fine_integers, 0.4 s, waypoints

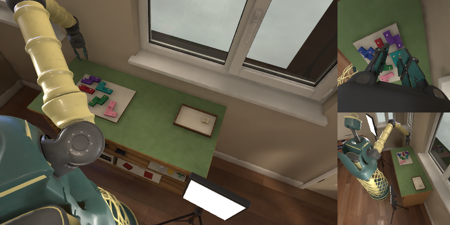R 883 -351 243, -1 0 -100, 3 -100 0, 31. Base. Camera -308 -286 1200, 48 -31 -82, -47 -88 6
88339,-35125,24289,31370,497,-97,3107,0,0,0

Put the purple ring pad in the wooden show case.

87977,-35268,8055,31446,917,2,3107,27,0,-2
